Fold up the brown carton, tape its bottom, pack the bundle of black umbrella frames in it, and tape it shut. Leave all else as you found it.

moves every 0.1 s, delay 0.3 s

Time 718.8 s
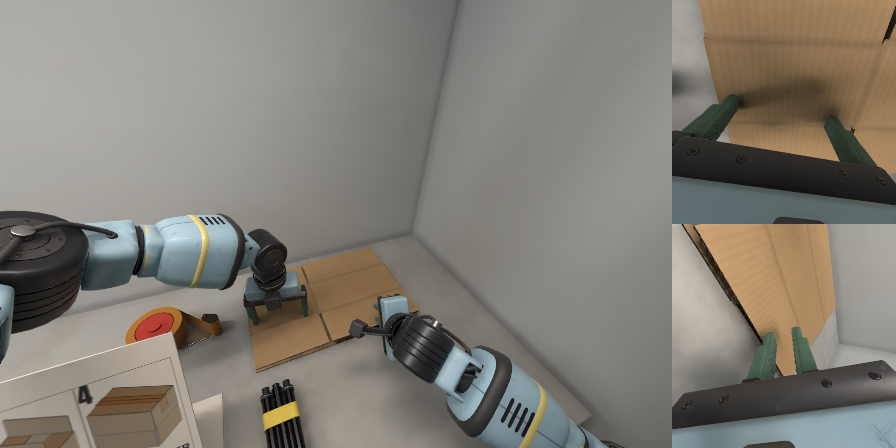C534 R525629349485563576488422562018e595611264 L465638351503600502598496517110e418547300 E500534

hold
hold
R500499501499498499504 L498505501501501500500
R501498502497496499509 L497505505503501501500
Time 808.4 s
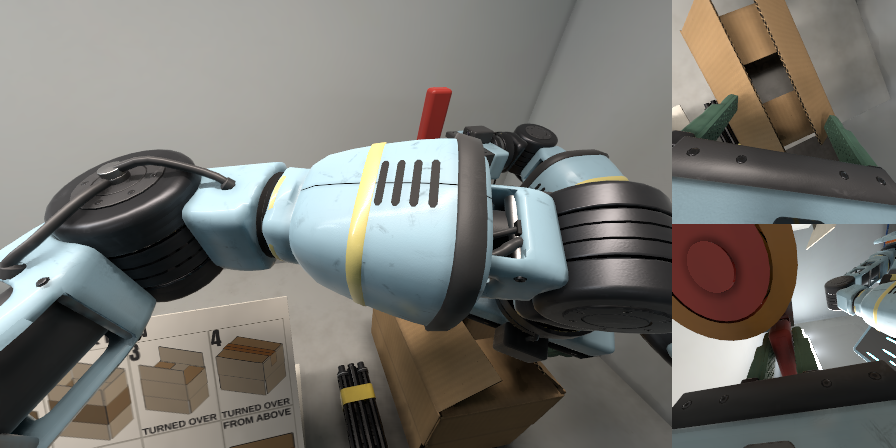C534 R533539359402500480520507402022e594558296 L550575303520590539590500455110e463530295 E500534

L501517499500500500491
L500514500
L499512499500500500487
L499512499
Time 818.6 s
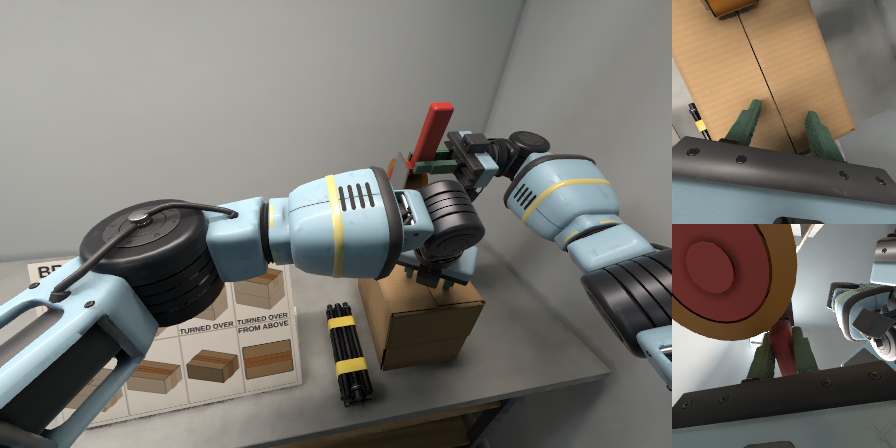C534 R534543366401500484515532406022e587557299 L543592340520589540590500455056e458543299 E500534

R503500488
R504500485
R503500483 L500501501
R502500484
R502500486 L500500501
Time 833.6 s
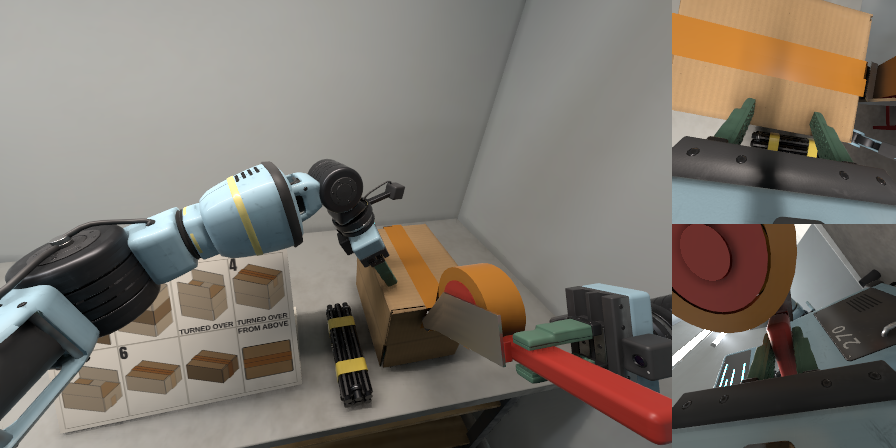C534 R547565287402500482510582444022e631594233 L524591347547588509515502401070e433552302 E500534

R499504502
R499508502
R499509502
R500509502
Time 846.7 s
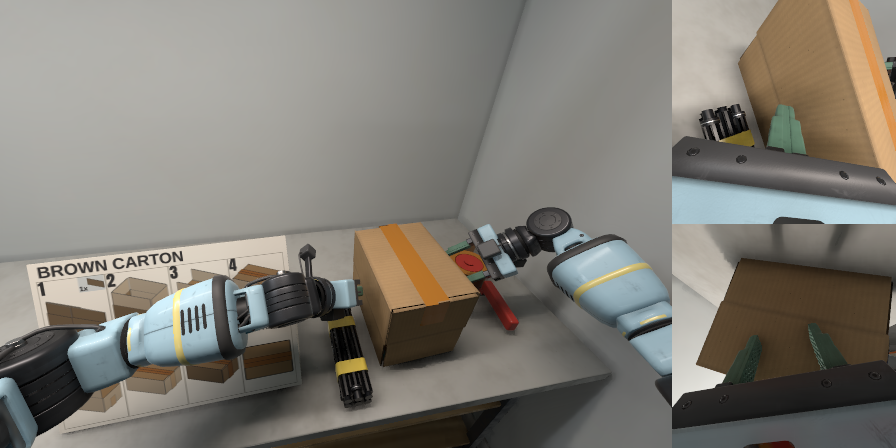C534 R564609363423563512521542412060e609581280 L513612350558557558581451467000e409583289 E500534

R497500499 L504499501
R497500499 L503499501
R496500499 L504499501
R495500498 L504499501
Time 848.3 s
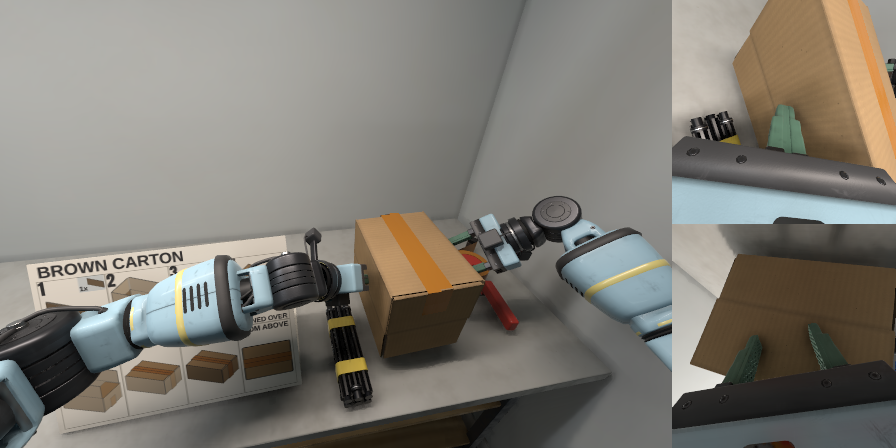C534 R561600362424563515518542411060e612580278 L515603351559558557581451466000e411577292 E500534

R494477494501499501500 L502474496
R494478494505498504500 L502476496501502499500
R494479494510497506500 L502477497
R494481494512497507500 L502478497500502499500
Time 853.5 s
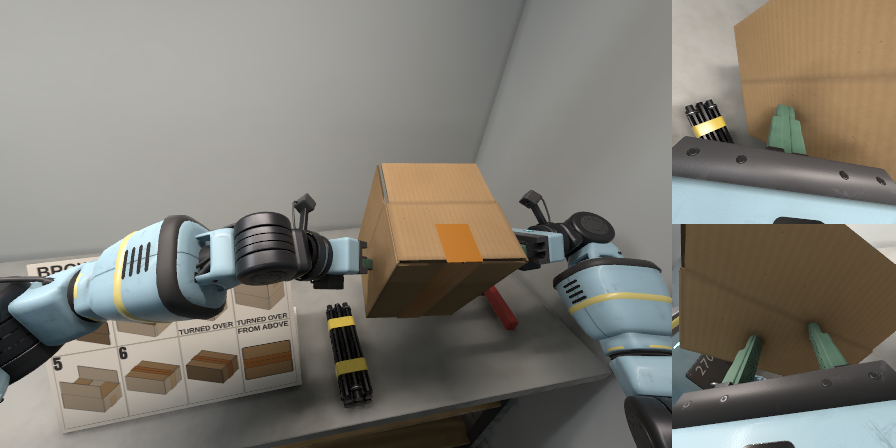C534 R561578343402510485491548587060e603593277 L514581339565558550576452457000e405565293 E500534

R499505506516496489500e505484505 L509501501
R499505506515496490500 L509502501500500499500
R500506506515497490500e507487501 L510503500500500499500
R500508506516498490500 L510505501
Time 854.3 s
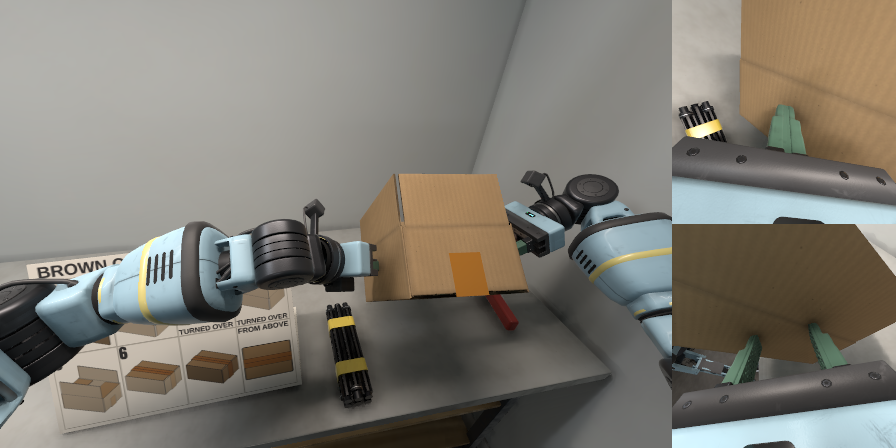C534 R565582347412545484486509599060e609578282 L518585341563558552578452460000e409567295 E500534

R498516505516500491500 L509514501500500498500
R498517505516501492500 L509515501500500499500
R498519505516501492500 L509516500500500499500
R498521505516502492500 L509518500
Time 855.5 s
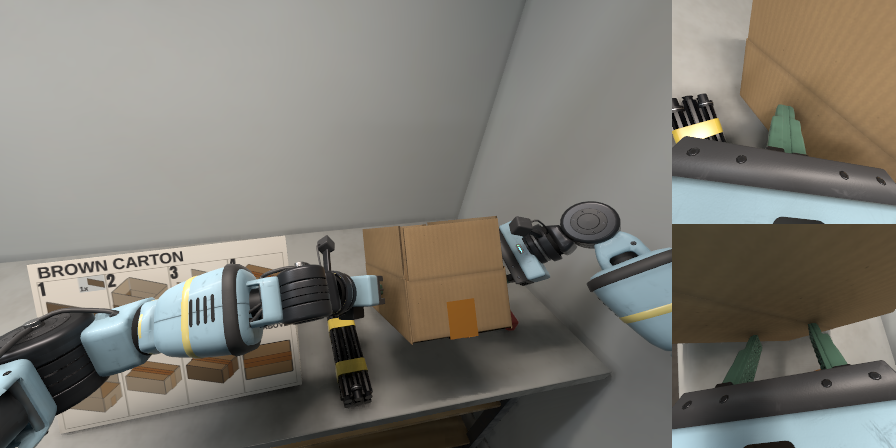C534 R568600352434572522484458589060e619585269 L522603343560558555580451464000e414578293 E500534

R496508500509499503500 L505506499
R496510500510499503500 L505508499
R496509500510499503500 L505507500
R496510500510499503500 L505508500
R495512500510499503500 L505509500
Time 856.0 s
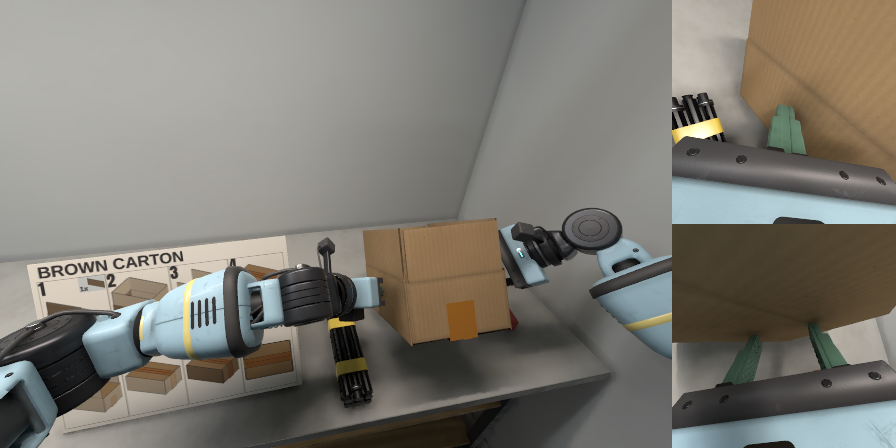C534 R568602352433570526484452586060e620587266 L522605343560558555580451464000e414579292 E500534

R495512501511499503500 L505509500
R495512501511499503500 L505509500
R495512500510499503500 L505510501
R495512501510499503500 L505511501
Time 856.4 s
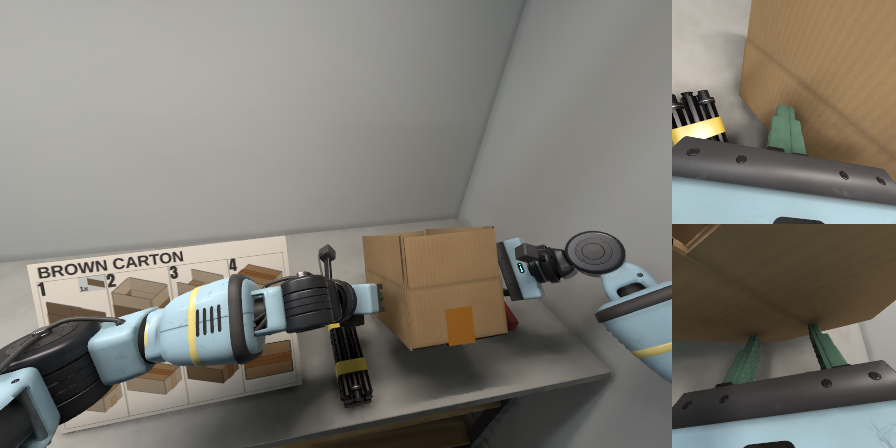C534 R569606353431563536486439578060e621592260 L522609343560558555580451464000e415582291 E500534

R495514501510498503500 L504513501
R495515500510498502500 L504516503
R496514500510499502500 L505512502
R496515500510499503500 L505511499
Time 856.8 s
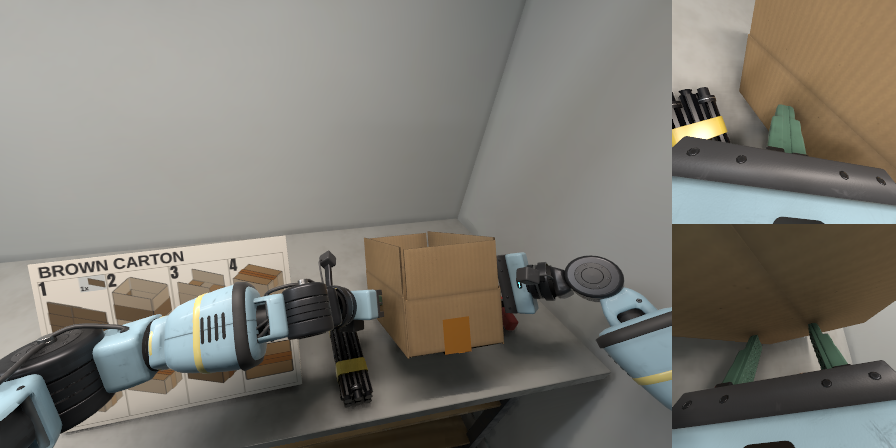C534 R569611354429554546488427567060e621597254 L522613344561557555579451463000e415584291 E500534

R496516499510499502500 L505512499
R495515499509498502500 L504512500e503504499
R495512499505498501500 L504508500
R495508499 L504504500
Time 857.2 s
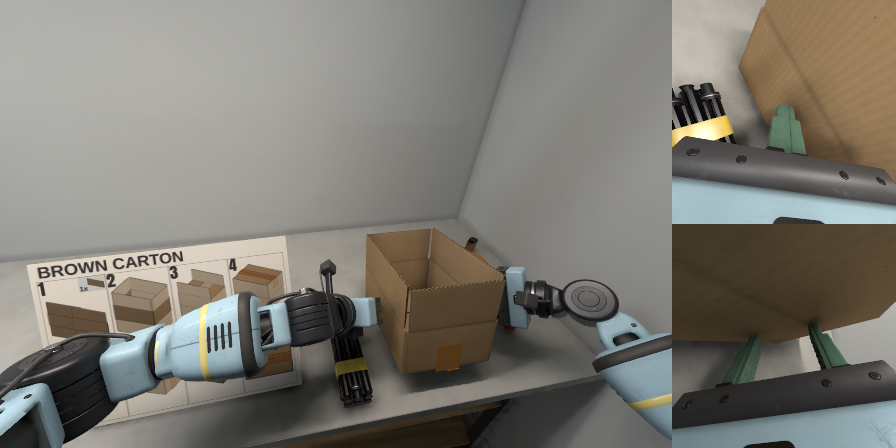C534 R569617354428543553491417555060e618603249 L522619344560558555579451464000e416587289 E500534

R495505499 L504502500
R495505499 L504502500
L504501500
hold
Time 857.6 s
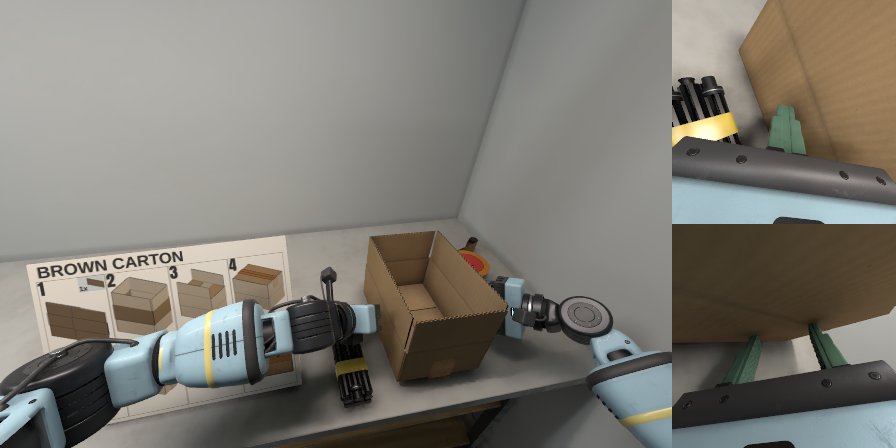C534 R569621354427538557492412548060e616607246 L522623344560558555580451464000e416589288 E500534

hold
R499502499 L502498499
R502500499 L500497499
R505496499499500500500 L497494497
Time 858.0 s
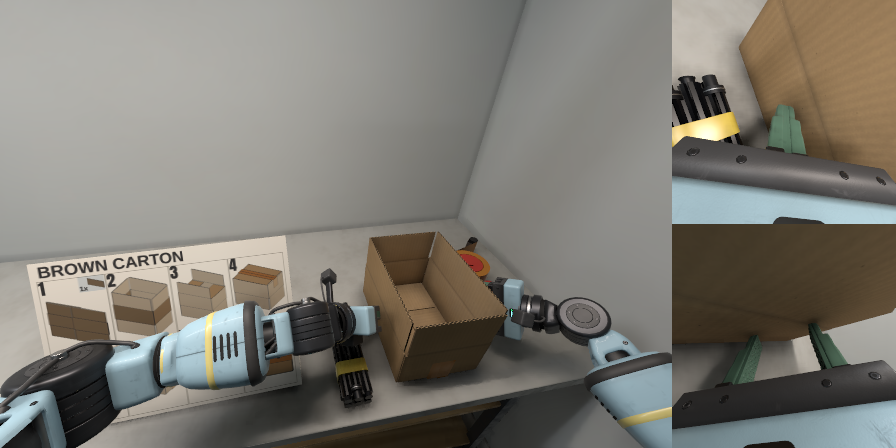C534 R569621354427538557492412547060e616607246 L522624344560558555580451464000e417589288 E500534

R509491499498503500500 L495492494
R512485497495506500500 L494489491
R513479494493508500500 L495485487
R513474492492510501500 L495480484
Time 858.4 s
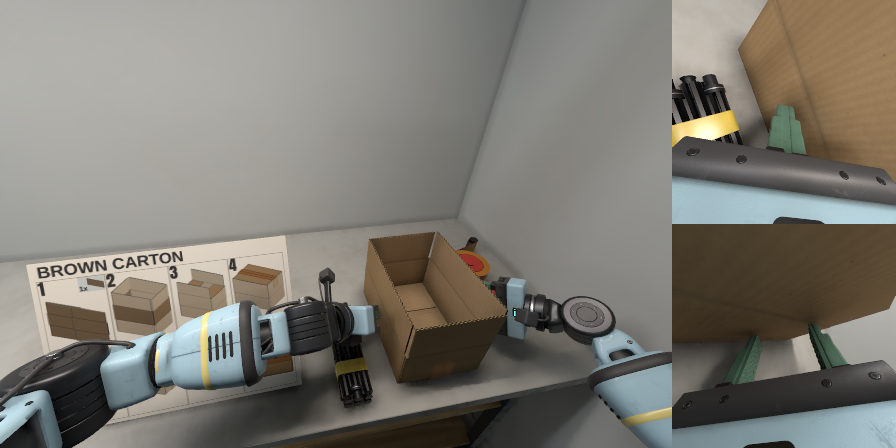C534 R571620354427538557492413549060e616607246 L522622343561557555579451463000e415589288 E500534

R513472491491512501500 L496478480e491492502
R510473490490513501500e522476492 L496477479500501501500
R507476490489513501500 L495477480500502502514
R504479489489512501500 L494477479500503503507
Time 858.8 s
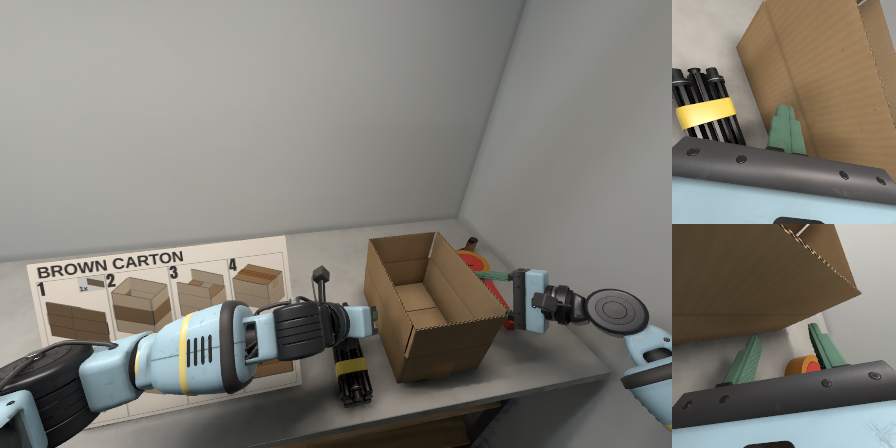C534 R576610351435544562500419558060e623601243 L519615337561557555579451463000e412588287 E500534

R501482488489512501500 L491479478500505504509
R499483488489513501500 L489480479500507505500
R498483487489513501500 L488481480500508507506
R499483487489513501500 L486482479499510508500
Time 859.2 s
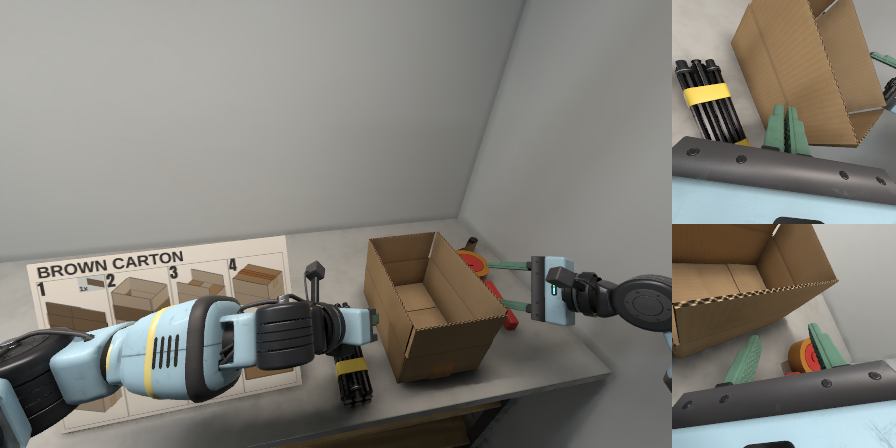C534 R579600346447554565513429569060e631591240 L517605327561559553579453460004e408582288 E500534

R500483487489513501500 L484483478499510508505
R500483486489513500500 L483483479500510508500e485472501
R500482486490513500500 L483483479500510509505
R499483487490513501500 L483483479499511509500
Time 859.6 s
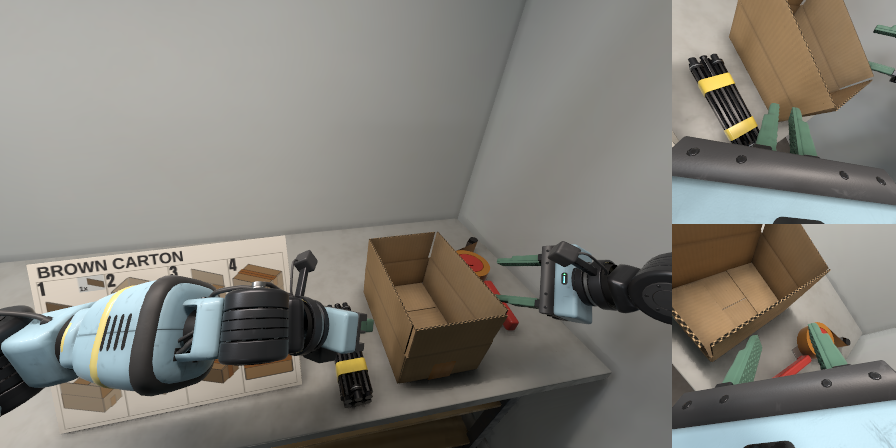C534 R579593341459564565529442576060e635585241 L511596318561565544578461450019e402573290 E500534

R496485486489513501505 L483482479499511509506
R490488485489513501500 L482482480500510509500
R483490484489513501500 L482483481500510508507
R475494484489513501500 L481485483499510508500
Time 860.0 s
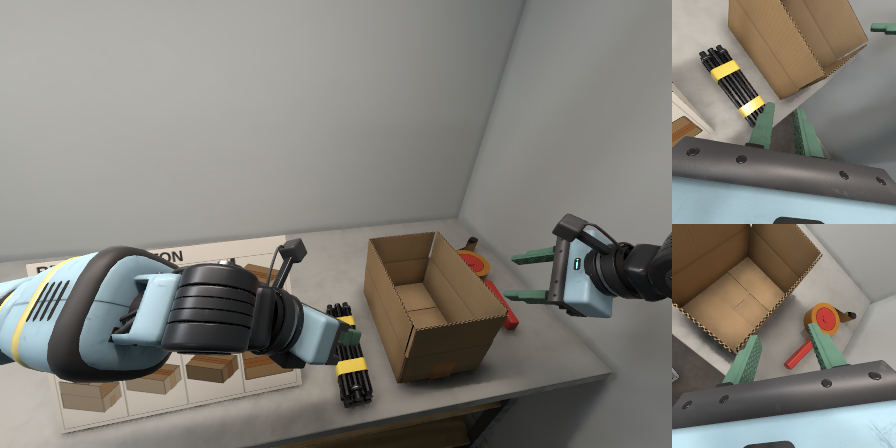C534 R579585334472574561545454577060e635580245 L503588308558573535573471438030e396561289 E500534

R469497484489513500504e481497536 L478488485499510509509
R464499483489512500500e482487537 L477489487500510509500
R462499483489512501503e483479536 L476490489500510508509
R462501482489513501500e481477535 L474491491499510508500
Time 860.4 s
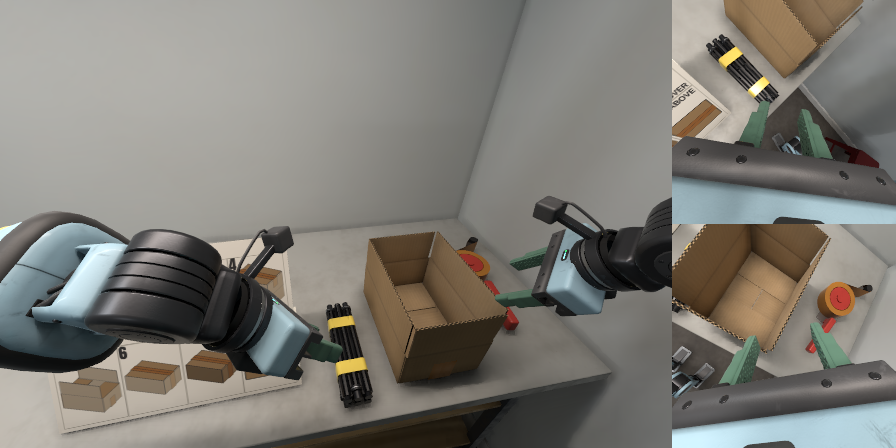C534 R570581327482583553561467572069e631580257 L495581300553581526566480428044e390552287 E500534

R462502482489513501504e478476534 L473491493499510508509
R461503481489513501500e476475533 L473491494499510509500
R461502481489513501503e474473531 L473490494500510509509
R461501482489513501500e472470529 L473490493500510509500
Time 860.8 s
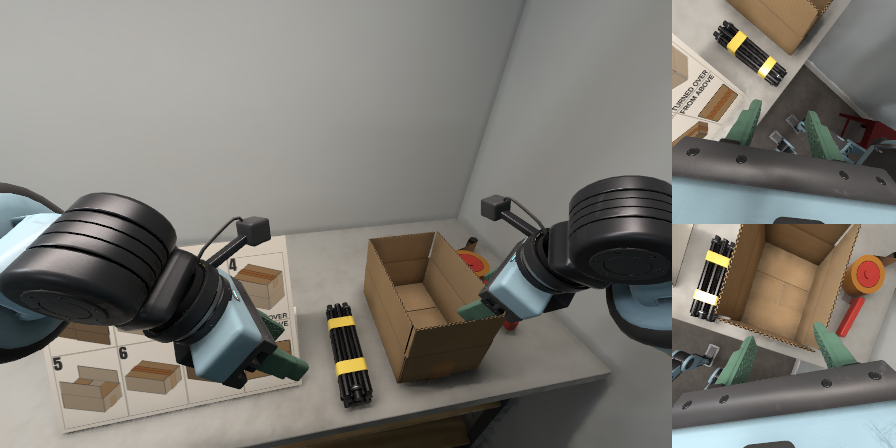C534 R553582319491591541574478564076e622572273 L484577295546587518556488418062e384546283 E500534

R461501482489513501504e471469526 L472490492500510509509
R461501482489513501500e469468523 L471490492500510508500
R460500482489513501504e468466519 L471491493499510508509
R460499481489513501500e468465516 L472491493499510509500
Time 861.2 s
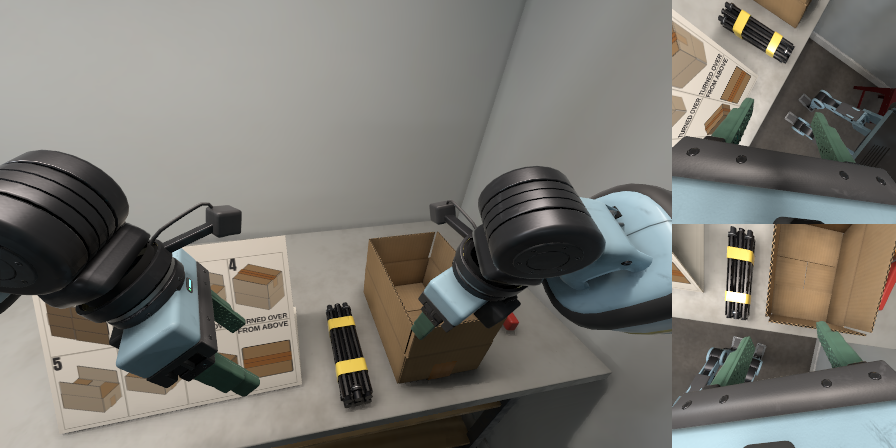C534 R536582311497596527586488550083e610560287 L472572292536593511544494410080e378542277 E500534

R461499482490513502503e468467512 L473490493500510509509
R462501482490513502500 L472491493500510509500
R465499482490512501500e467493510 L473491494500509508500
R478501488493507501500 L483495496500505505500
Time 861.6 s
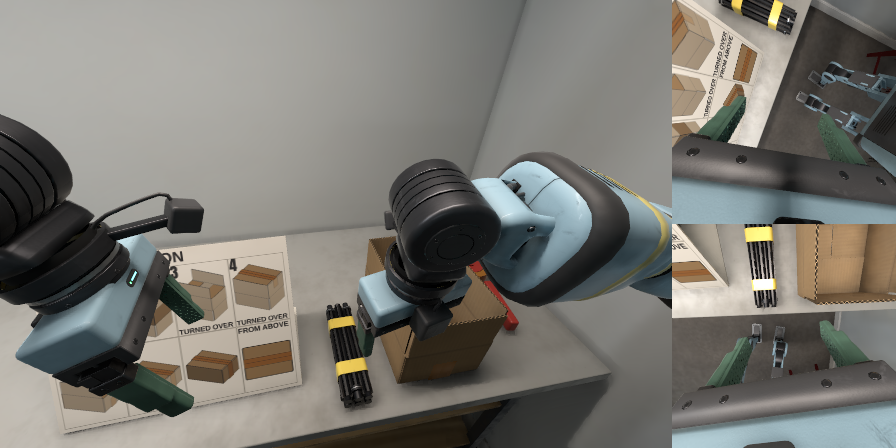C534 R519583303501599511594496533090e596544296 L459568289525597506530498404098e373539271 E500534

L494498499500502502500
hold
R501500501
R500500500500500500500
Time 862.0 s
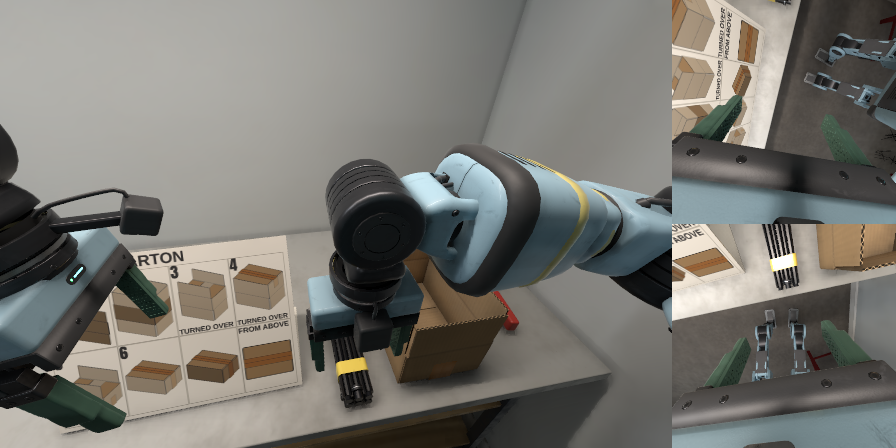C534 R507583297500600500598500519090e583540300 L450565286517598504519501402100e370538267 E500534

R499500500
hold
L500500500
hold
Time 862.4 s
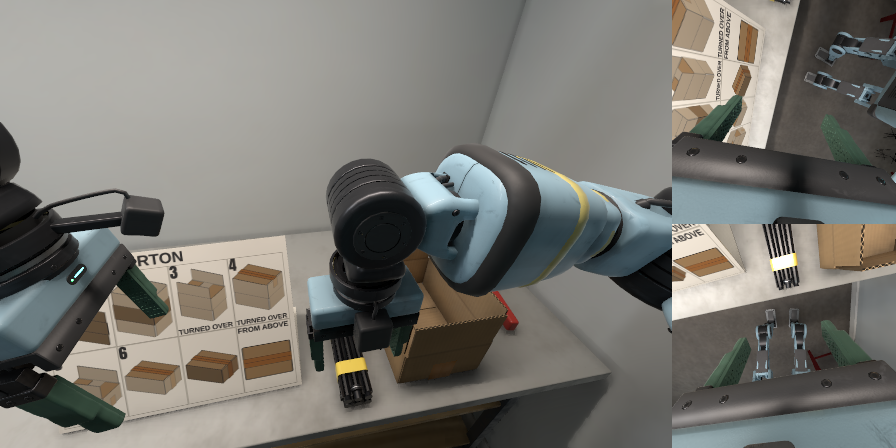C534 R507583297500600500598500519090e583540300 L450565286517599504519500402100e370538267 E500534

hold
B501500500
B509500500
B523500500
B538501499
B549501499
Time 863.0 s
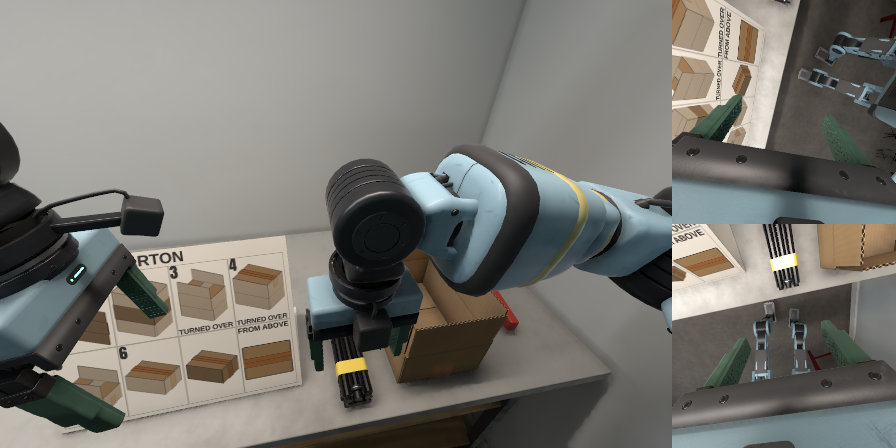C534 R507583297500600500598500520090e583540300 L450565287517599504519500402100e370538267 E500534

B552501499
B548501499
B538500499
B524500500
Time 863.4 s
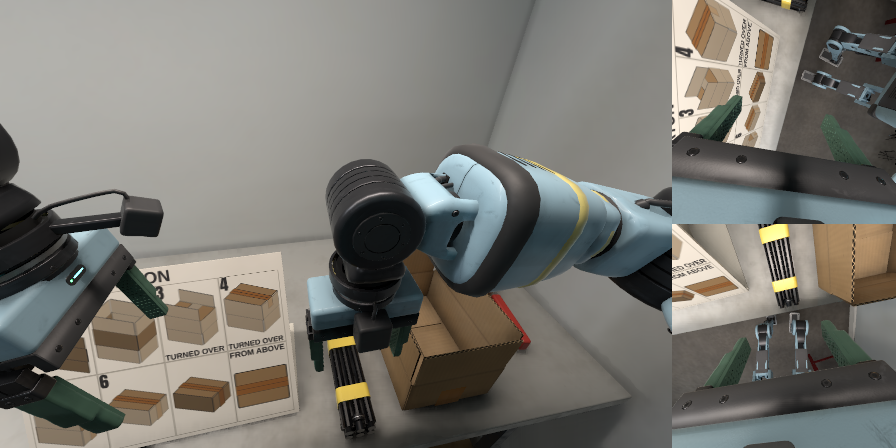C534 R507583297500600500598500519090e583540300 L450565287517598504519501402100e370538267 E500534

hold
hold
hold
hold
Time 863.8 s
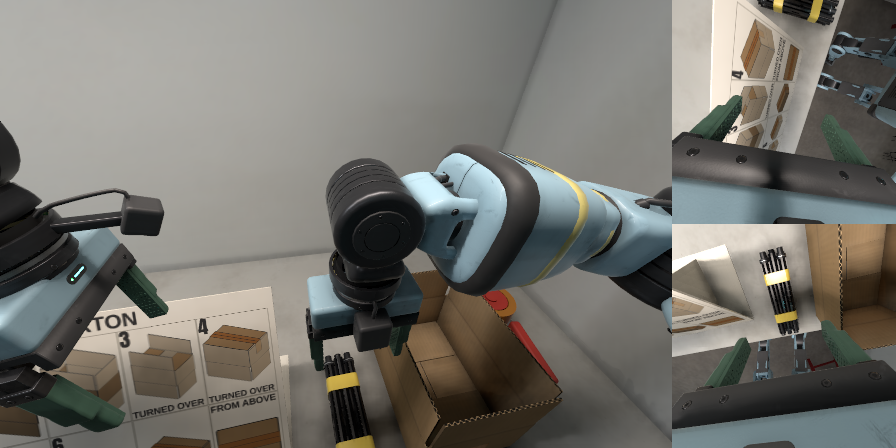C535 R507583297500600499598500519090e583540298 L450566286517599503519500402100e370538266 E500534

hold
hold
hold
hold
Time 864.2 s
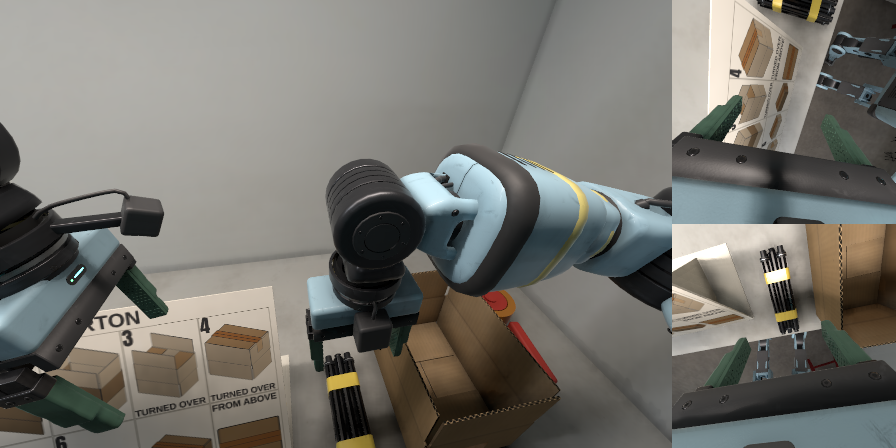C534 R507582297500600500598500520090e583540300 L450565287517598504519501402100e370538268 E500534

hold
hold
R499519501
R498538501
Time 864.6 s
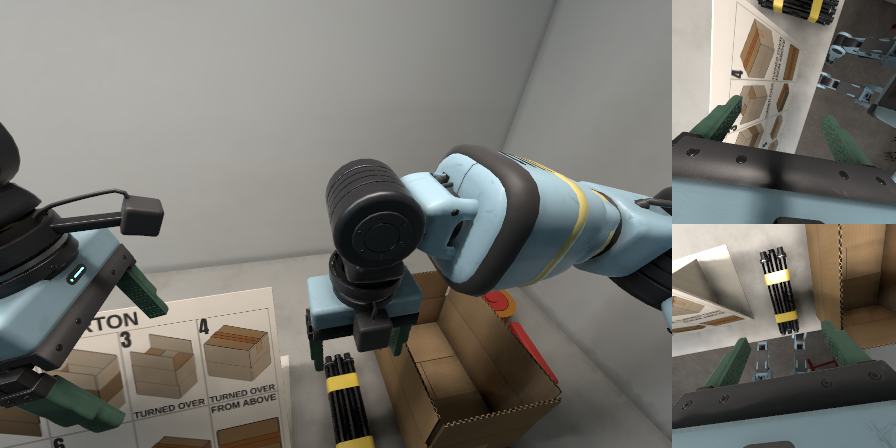C534 R507583297500600500598500520090e583540300 L450565287517598504519500402100e370538267 E500534

R498545501
R498543501
R499543501
R499543502
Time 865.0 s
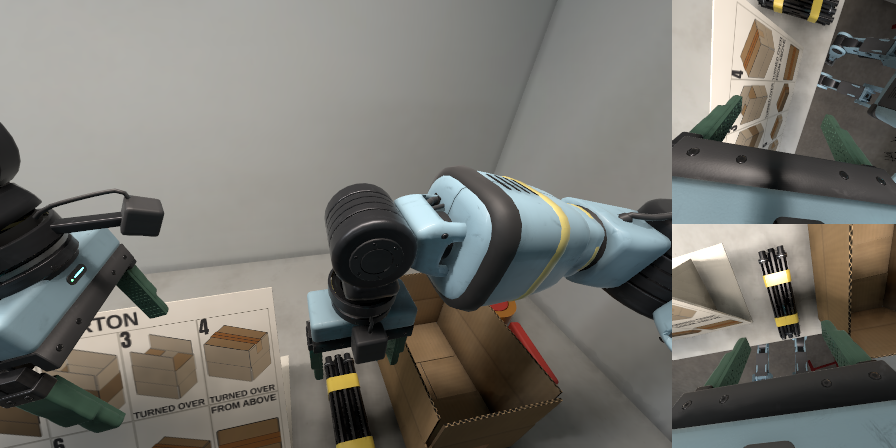C534 R506591297500600500598500519090e583545300 L450565287517599504519500402100e370538267 E500534

R500542502e501520498
R500542500500500500503
R501543499
R501542499501500501494
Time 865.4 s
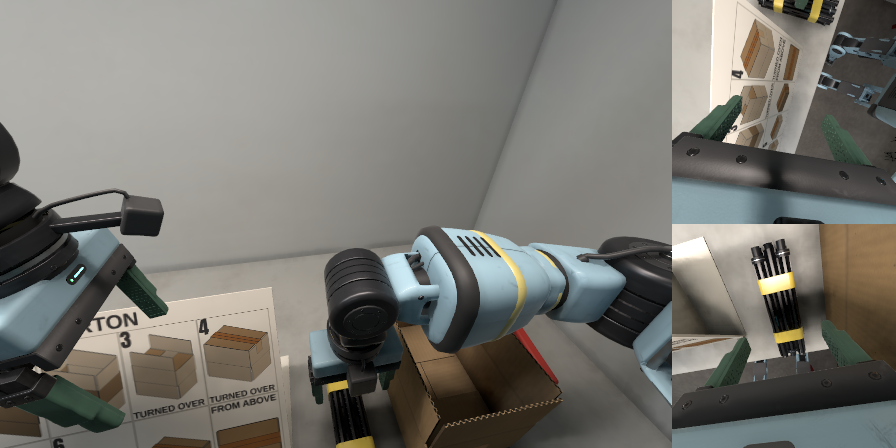C534 R506610298500600500598500519090e583556300 L450565287517599504519500402100e370538267 E500534

R500533499
R500524500500500500494
R499518500
R499514500
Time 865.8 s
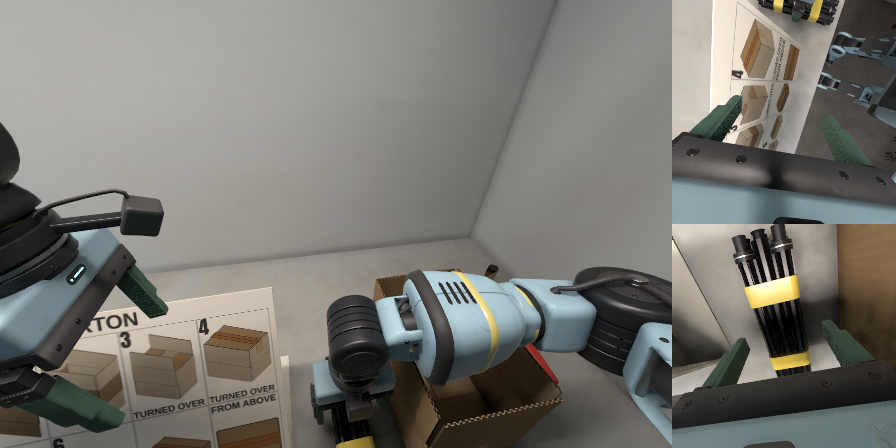C534 R506629298500600500598500520091e583566298 L450565286517599504519500402100e370538267 E500534

R499508500
hold
hold
R502502499500500500460
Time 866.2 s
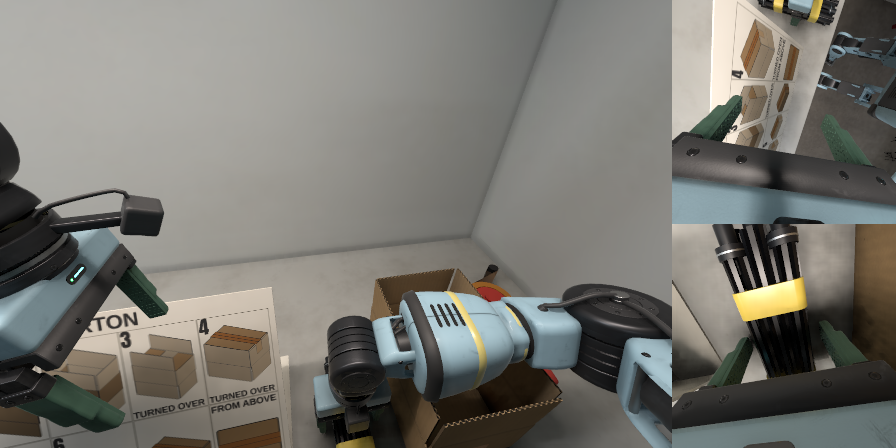C534 R505638298500600500598500520085e582571297 L450565287517598504519500402100e370538267 E500534

R502502499500500500460
R502502498499499499460
R502502498499500499460e499497501
R501502499499500500490
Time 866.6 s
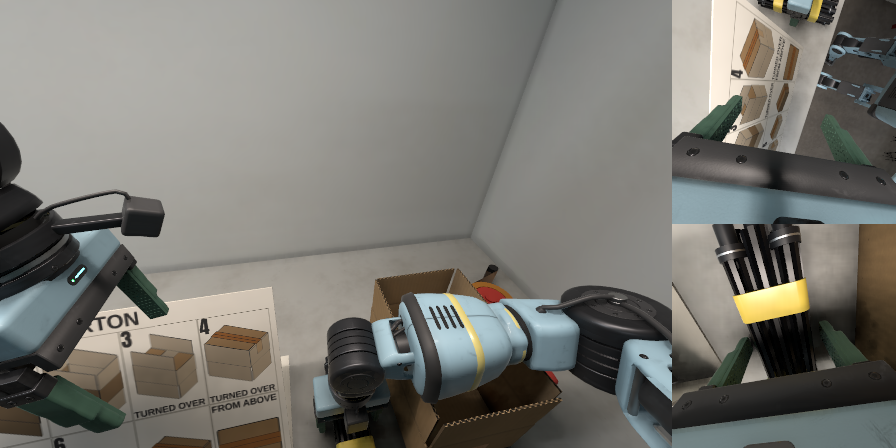C534 R505638298499600501598501519079e582571297 L450566287517598504519500402100e370538267 E500534

R501502499499500500490
R501502499499500499490
hold
hold
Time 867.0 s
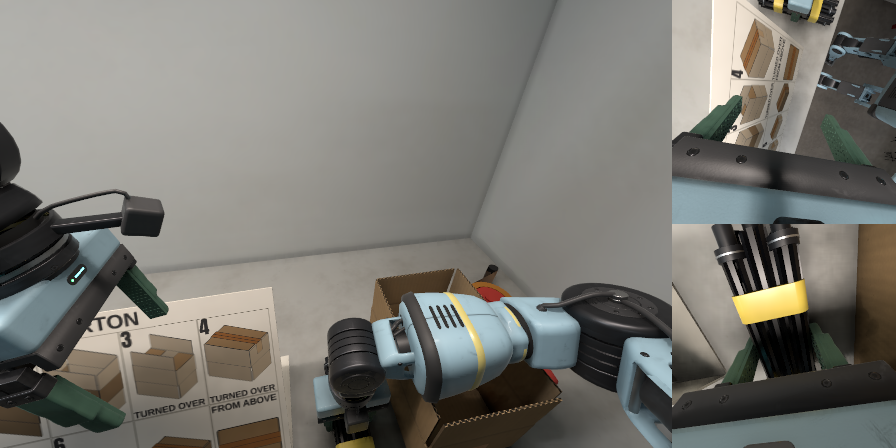C534 R505638298499600501598501520061e582570297 L450566287517598504519500402100e370538267 E500534

hold
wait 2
R502492499
R502481500
R500471502
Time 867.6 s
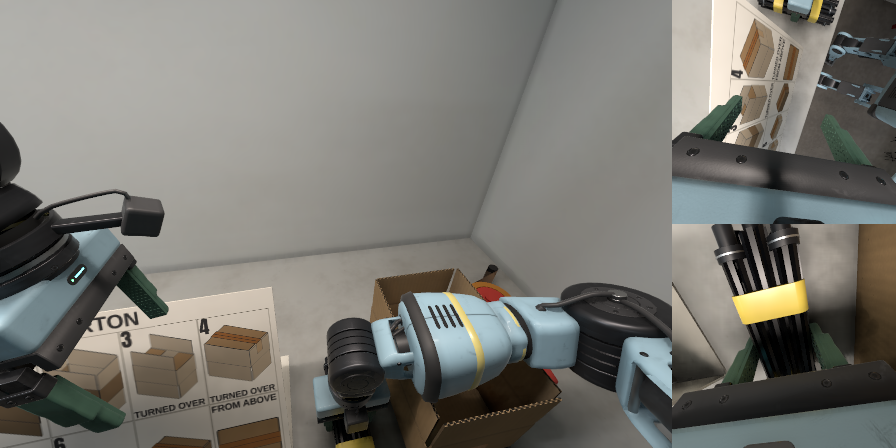C534 R505638298500600501598500520061e582570298 L450566287517598504519500402100e370538267 E500534

R500466501
R500461499
R500458499e501476504
R499456499
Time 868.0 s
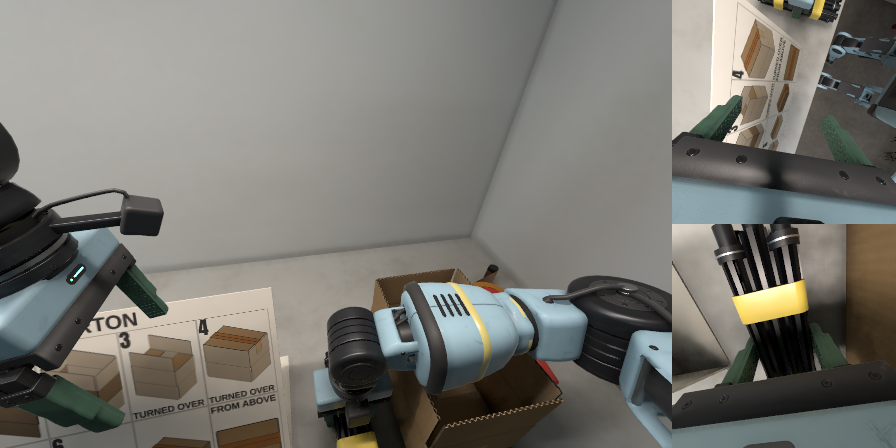C534 R506631298500600500598500520061e582567298 L450565286517599504519500402100e370538267 E500534

R498455500
R499455500
R501455500e500473501
R502457500
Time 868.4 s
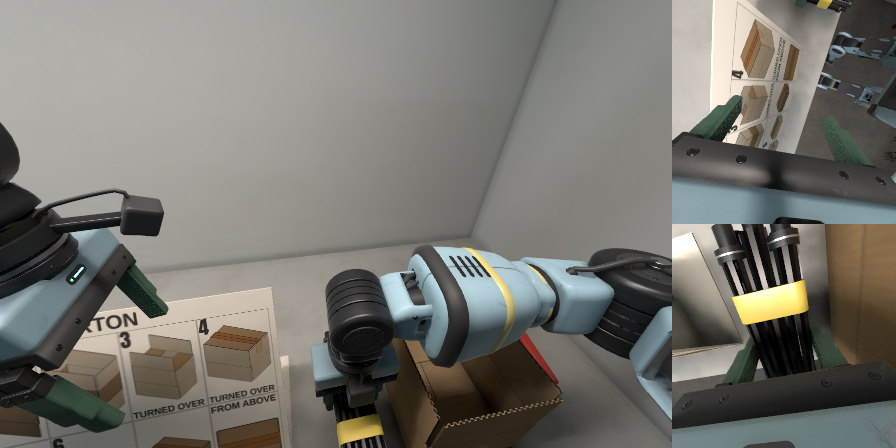C534 R506613298500600500598500520061e583557300 L450565286517599504519500402100e370538267 E500534

R503459502
R509467505
R517476509
R528487513
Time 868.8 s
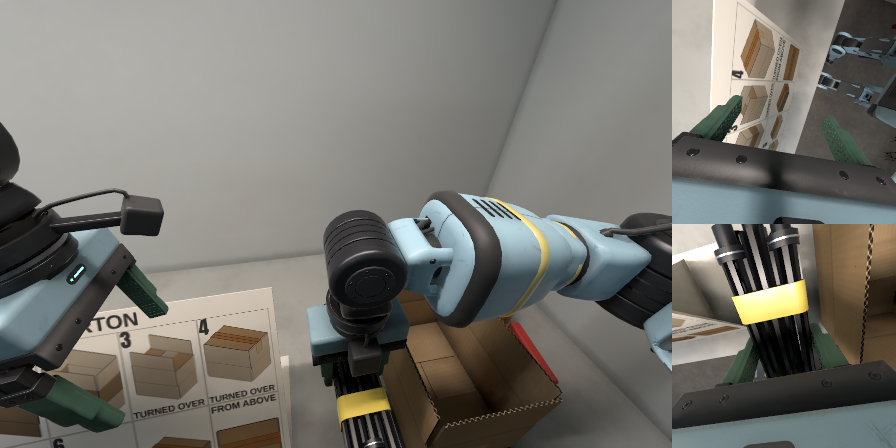C534 R506594298500600500598500520061e583546300 L450565287517598504519500402100e370538267 E500534

R536495517
R539499518
R540499518500499500500e535501484
R540499518
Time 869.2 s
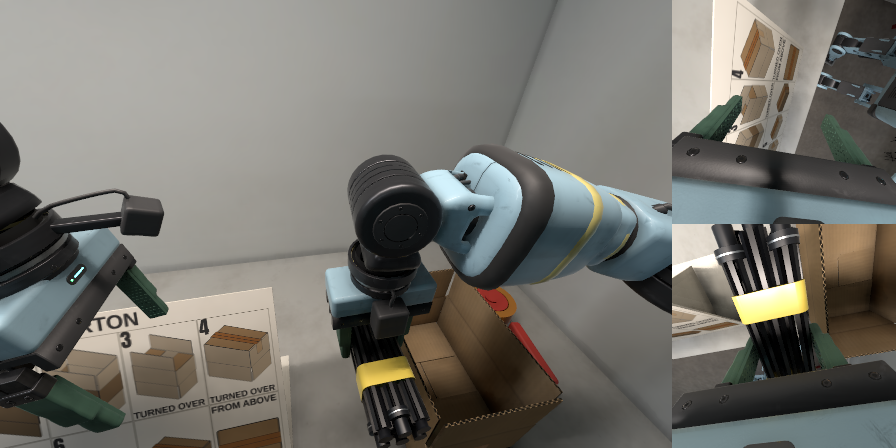C534 R513583302500600500598500520061e589541298 L450565287517598504519500402100e370538267 E500534

R540499518
R537502516
R531506514
R522513510
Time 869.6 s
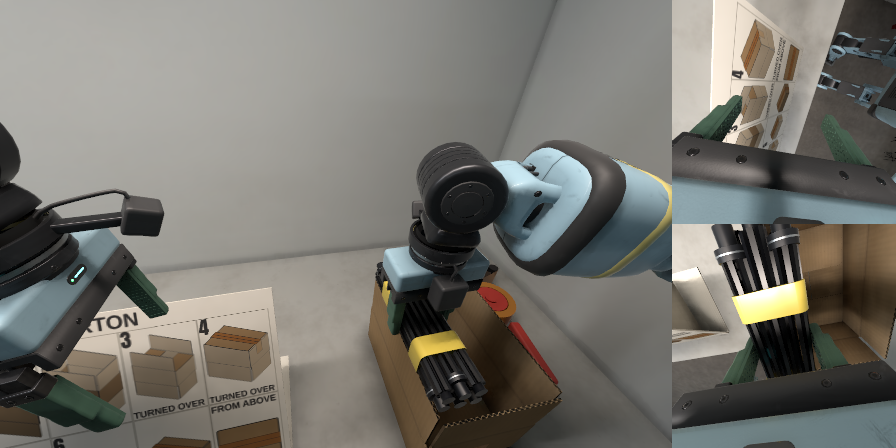C534 R531583310499600500598501521061e604543291 L450566287517598504519500402100e370538267 E500534

R513518505
R506512502
hold
R500499500
